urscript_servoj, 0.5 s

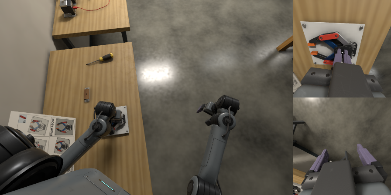R joints 19 -3 -7 79 -2 -98 9, 536 -177 69, 0 0 -100, 0 -100 0, 94. L joints -32 7 -8 126 33 -94 9, 242 263 51, 0 0 -100, 53 -85 0, 9. Torso joints 609. Base. Camera 206 29 835, 29 18 -94, 53 -85 0
servoj([0.3240, -0.0464, -0.1225, 1.3768, -0.0344, -1.7040, 0.1651]) # right
rq_move(0) # right
servoj([-0.5538, 0.1251, -0.1354, 2.1947, 0.5797, -1.6367, 0.1574]) # left
rq_move(231) # left
set_torso([0.609])
set_base([0.000, 0.000, 0.0000])

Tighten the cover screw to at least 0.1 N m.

servoj([0.3230, -0.0461, -0.1227, 1.3779, -0.0345, -1.7044, 0.1651]) # right
servoj([-0.5804, 0.0165, -0.0111, 2.2025, 0.2380, -1.6228, -0.7825]) # left
rq_move(255) # left
